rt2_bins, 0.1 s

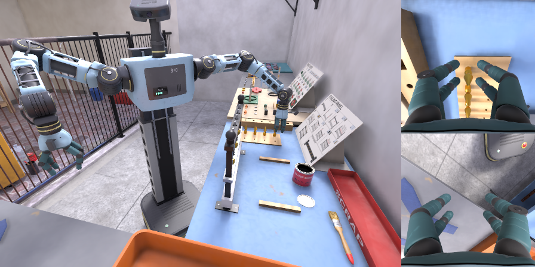R 272 -458 222, 0 0 -100, 18 98 0, 59, tips 19 -38 131, 19 37 131, -19 37 131, -19 -37 131. L 306 624 62, 0 0 -100, 68 -73 0, 30, tips 18 23 131, 19 -23 131, -19 -23 131, -19 23 131. Base. Camera 970 -341 618, -76 45 -47, 53 85 -3

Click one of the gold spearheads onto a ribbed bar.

0 128 128 128 128 128 128 120 128 128 128 128 128 128 128 128 128 128 128 128 128 128 125 129 128 129 187 128 128 128 128 128 128 128 128 128 128 128 128 128 128 128
